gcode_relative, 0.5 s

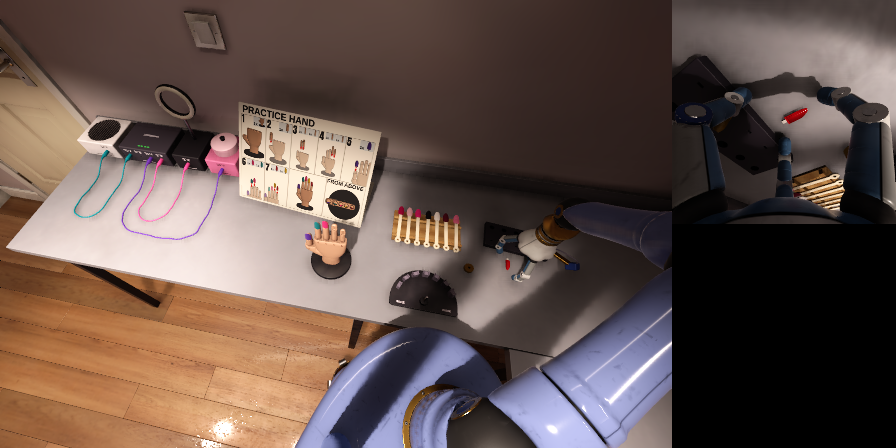R 581 -57 19, -1 0 -100, -72 70 1, 82, tips 0 -49 147, 43 25 147, -41 25 146. Base. Head 33 59. Camera -3 188 825, 43 28 -86, 54 -84 0

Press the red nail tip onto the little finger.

G91 G1 X16.9 Y5.1 Z0.6 A0.1 B0.2 C0.5 S84.8
M100 (middle) -1.3 -0.6 1.0
